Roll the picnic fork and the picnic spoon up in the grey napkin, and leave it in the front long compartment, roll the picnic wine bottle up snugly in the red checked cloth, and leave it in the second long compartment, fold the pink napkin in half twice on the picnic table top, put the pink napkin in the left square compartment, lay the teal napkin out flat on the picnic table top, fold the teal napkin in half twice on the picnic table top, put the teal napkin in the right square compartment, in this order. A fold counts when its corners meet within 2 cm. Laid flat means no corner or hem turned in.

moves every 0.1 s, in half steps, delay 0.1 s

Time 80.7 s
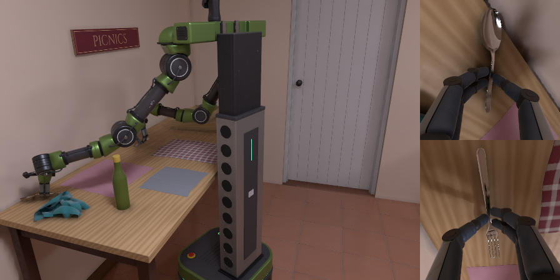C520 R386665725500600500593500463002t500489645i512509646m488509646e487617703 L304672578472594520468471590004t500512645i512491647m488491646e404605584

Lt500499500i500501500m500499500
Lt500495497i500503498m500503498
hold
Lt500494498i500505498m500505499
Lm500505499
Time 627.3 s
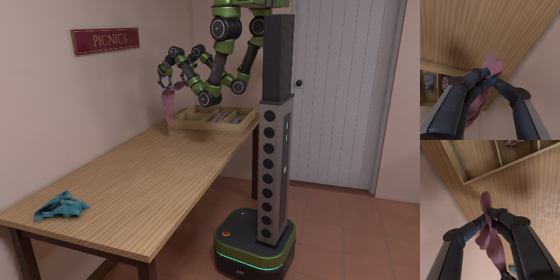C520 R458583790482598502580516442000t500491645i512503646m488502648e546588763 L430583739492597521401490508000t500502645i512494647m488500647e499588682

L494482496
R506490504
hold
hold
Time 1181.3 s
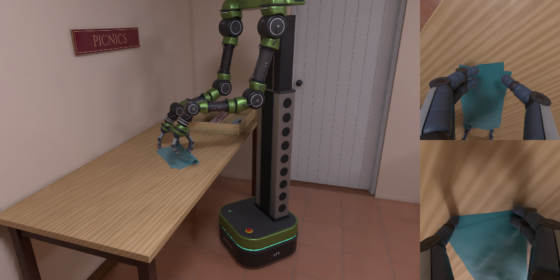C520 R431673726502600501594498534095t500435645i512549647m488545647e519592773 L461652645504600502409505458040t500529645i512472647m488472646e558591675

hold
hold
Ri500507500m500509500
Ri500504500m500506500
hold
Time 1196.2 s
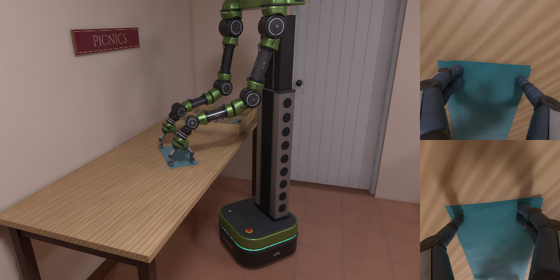C520 R433673724500600500594500533095t500443646i512556647m488556647e520592773 L457673655500600500405500468095t500557645i512444647m488445646e554589676

hold
hold
R502486502t500504499i500495500m500493500 L504502502
R502470504500502502500t500504500 L504496502
R502460502500506502500t500505500i500495500 L504490502
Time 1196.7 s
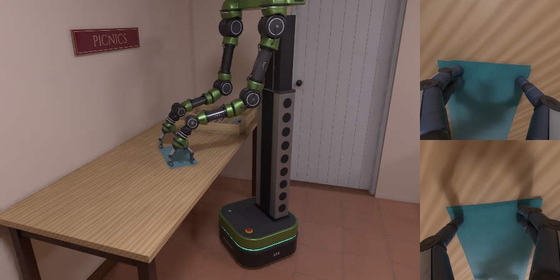C520 R433672724500600500594500533091t500445645i512554647m488553646e521592773 L457673655500600500405500467095t500557645i512444647m488444647e554590677

R502460500500512502500t500505500i500495500m500496500 L504482502i500501500
R504468500500520500500t500507500i500495500m500495500 L502476500
R504476498500528500500t500503500i500497500m500499501 L502474500i500500499m500500499
R506484496500534500500 L500474500
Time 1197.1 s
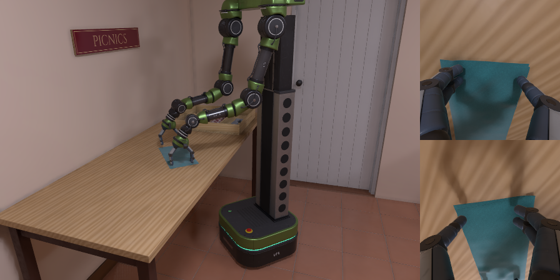C520 R433666724500600500597500526079t500451645i512548646m488547646e522593774 L457670655500600500405499468095t500557645i512445647m488445647e556590677

R504486492500536500500 L500478500i500499500
R506488492502536500500 L500480502
R508490490502536500500 L502484506
R508490490502536500500 L502486510
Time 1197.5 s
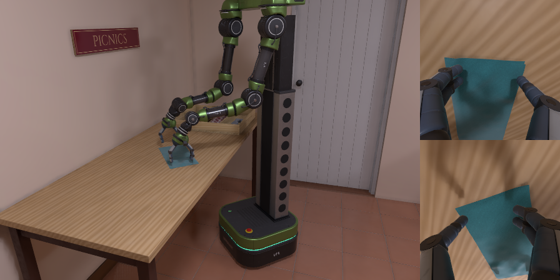C520 R434664723500600500600500505079t500452645i512548646m488548647e521592772 L457667655499600500405499467095t500557645i512444647m488445646e557590677

R510492488500536500500 L500486514
R510492488500536500500 L500488518500498502500
R512494486500536500500 L500488520
R514494484500536500500 L500488524
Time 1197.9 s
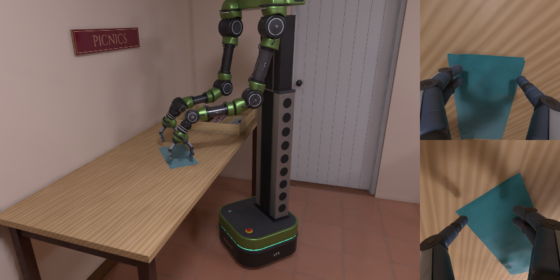C520 R435663721500600500599500484079t500452645i512548646m488548647e520592770 L457665657499600500406499467095t500557645i512444647m488445646e558591678

R514496482502536500500 L500488528
R514496480502534500500 L498490530
R514496480500534500500 L498492532
R514496480500534500500 L496494532
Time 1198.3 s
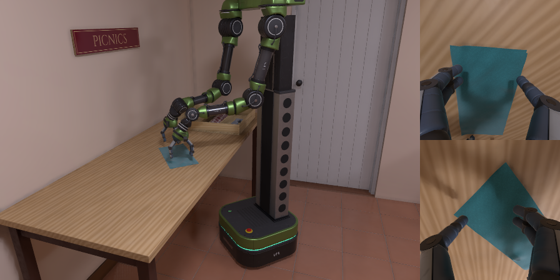C520 R437662718500600501594500465079t500452645i512548646m488548647e518591767 L457663662499600500406499467095t500557645i512444647m488445646e558591679

R514496482500532500500 L496494530
R512498486500526500500 L498494526
R508498488500518500500 L500496522
R506498492500510500500
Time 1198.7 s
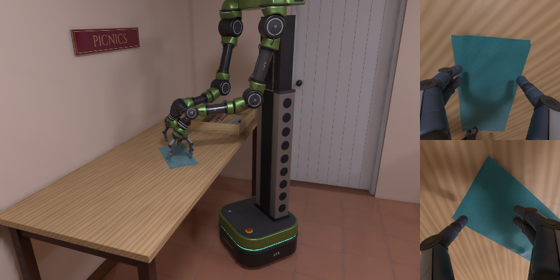C520 R439662715500600500586500449079t500452645i512548646m488548647e516590764 L456662667499600500406499467095t500557645i512444647m488445646e558591680

hold
hold
hold
hold
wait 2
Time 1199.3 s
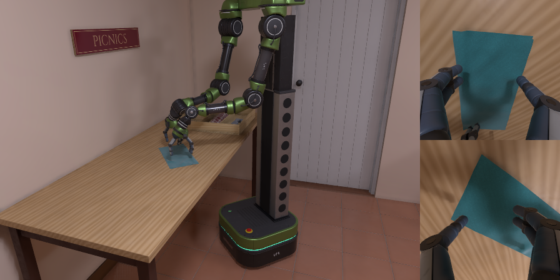C520 R439662714500600501584500446079t500452645i512548646m488548647e516590763 L456662668499600500406499467095t500557645i512444647m488445646e558591680

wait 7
R502508502 L500506502
R502516500 L500514502
R502524500 L500524502502500500500
R502528498 L502528500
R502532498 L500532500
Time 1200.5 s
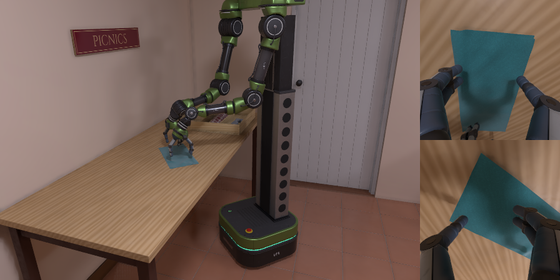C520 R439665714500600501584500446079t500452645i512548646m488548647e515589763 L456665668499600500406499467095t500557645i512444647m488445646e557590680

R502532498 L500532498500500498500
R502530498 L500530500
R502528500 L500526500
R502518500
